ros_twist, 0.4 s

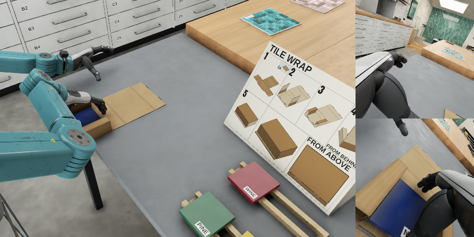R 470 37 25, 0 0 -100, 98 -19 0, 96, tips 15 -21 118, 21 115 119, 4 115 120. L 685 165 70, 54 -72 -43, -82 -56 -10, 96, tips 15 36 107, 21 -130 107, 4 -130 108. Base. Camera 83 -748 775, 54 50 -68, 68 -73 0

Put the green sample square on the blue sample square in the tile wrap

right_twist: {linear: {x: 0.001, y: -0.081, z: 0.143}, angular: {x: 0.00, y: 0.00, z: 0.00}}
right_gripper: {position: 0.096}
right_thumb: {thumb_x: 0.000, thumb_y: 0.000, thumb_z: 0.000}
right_index: {index_x: 0.000, index_y: 0.000, index_z: 0.000}
right_middle: {middle_x: 0.000, middle_y: 0.000, middle_z: 0.000}
left_twist: {linear: {x: 0.000, y: 0.000, z: 0.000}, angular: {x: 0.00, y: 0.00, z: 0.00}}
left_gripper: {position: 0.096}
left_thumb: {thumb_x: 0.000, thumb_y: 0.000, thumb_z: 0.000}
left_index: {index_x: 0.000, index_y: 0.000, index_z: 0.000}
left_middle: {middle_x: 0.000, middle_y: 0.000, middle_z: 0.000}
cmd_vel: {linear: {x: 0.000, y: 0.000}, angular: {z: 0.000}}
